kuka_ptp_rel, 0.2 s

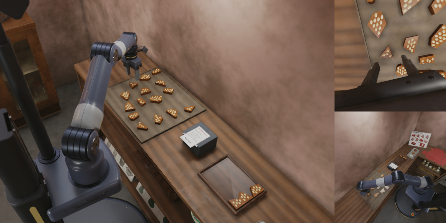R joints -50 68 37 0 75 32, 479 490 95, 0 -1 -100, 31 -95 1, 60. Torso joints 497. Base. Camera -22 -787 1130, 35 63 -69, 87 -49 0

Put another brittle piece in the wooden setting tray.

PTP_REL {A1 -0.77, A2 2.70, A3 -2.73, A4 0.43, A5 -0.06, A6 -1.51}
